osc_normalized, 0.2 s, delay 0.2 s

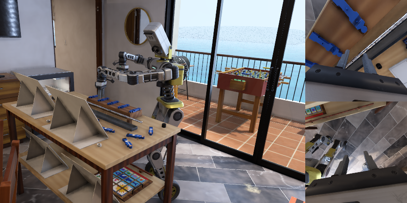R 299 -330 188, 0 0 -100, 51 -86 0, 46. L 545 -1 106, 9 5 -99, 46 88 9, 40. Base. Camera 782 1778 610, -34 -90 -29, -94 34 5

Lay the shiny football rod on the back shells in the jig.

[0.000, 0.000, 0.000, 0.000, 0.000, 0.000, 0.17, 0.036, 0.100, 0.007, -0.026, 0.056, -0.304, 0.28, 0.000, 0.000, 0.000]
